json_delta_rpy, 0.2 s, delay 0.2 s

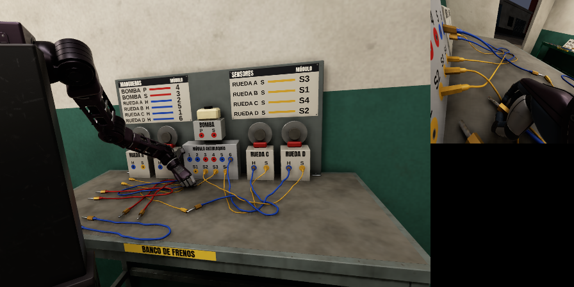R 284 -531 3, 2 -44 -90, -100 -7 1, 10, tips 14 23 90, 15 56 91, 5 37 62, -8 34 55, -18 33 50. Base. Camera -688 -199 423, 88 -41 -22, -44 -90 -7

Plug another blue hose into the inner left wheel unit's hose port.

{"arm": {"position": {"x": 0.5, "y": 3.5, "z": -0.3}, "rotation": {"roll": 0.0, "pitch": 0.8, "yaw": -2.1}, "grip": 0.14}}
